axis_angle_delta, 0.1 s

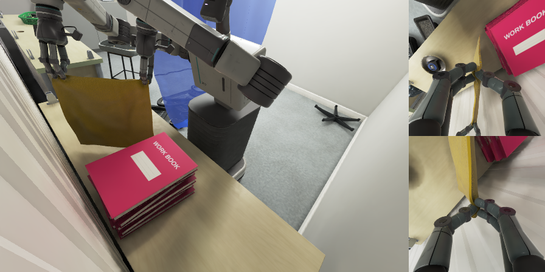R 744 -150 337, 25 28 -93, 60 70 38, 0, tips 0 -8 145, 12 4 147, -12 8 146. L 543 23 336, 12 -5 -99, 65 76 5, 0, tips 0 5 142, 12 -8 145, -12 -8 145. Camera 832 559 633, -57 -48 -67, -71 70 11

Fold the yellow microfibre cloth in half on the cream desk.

right position: 1.9 -1.1 -2.4; rotation: 0.50 -0.43 -0.75 1.3; thumb: 0.0 1.4 -0.7; index: 0.0 -1.1 -0.5; middle: 0.0 -1.1 -0.5
left position: 2.3 -0.6 -2.4; rotation: 0.97 -0.13 -0.22 3.7; thumb: 0.0 -1.8 -1.1; index: 0.0 1.7 -0.9; middle: 0.0 1.7 -0.9
